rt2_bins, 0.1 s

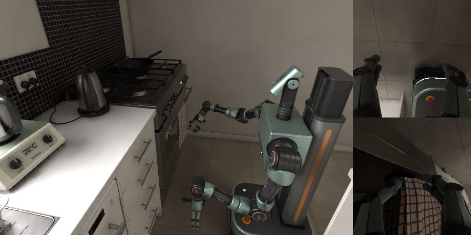R 580 -497 467, 47 52 -72, -72 69 4, 43, tips 0 -31 145, 12 29 146, -12 29 146. L 432 237 374, 0 0 -100, 0 -100 0, 126, tips 0 75 145, 12 -74 147, -12 -74 147. Camera 345 1008 1432, 20 -85 -49, -97 -22 -2

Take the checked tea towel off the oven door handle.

0 136 132 127 128 129 128 182 128 129 128 128 127 128 128 127 128 128 128 128 128 128 128 0 128 128 128 128 128 128 128 128 128
